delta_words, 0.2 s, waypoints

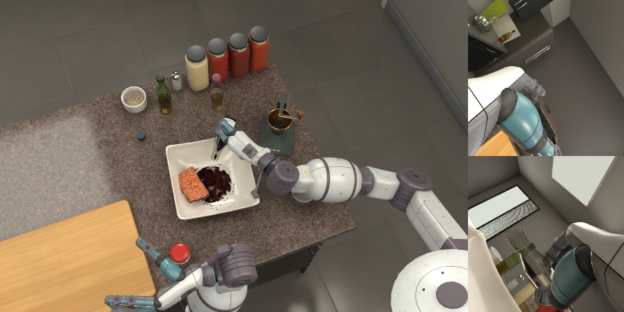R 4 1455 790, -38 54 76, -62 -75 22, 41, tips 21 25 153, 29 88 154, 5 85 154. L -219 1151 262, -92 -4 38, 38 0 92, 119, tips 21 13 152, 30 -130 154, 6 -130 154. Camera 1618, 2 90 44, 100 -2 0

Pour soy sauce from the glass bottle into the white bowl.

R up 1 close 15t502536489i500478494m500488496 L right 0
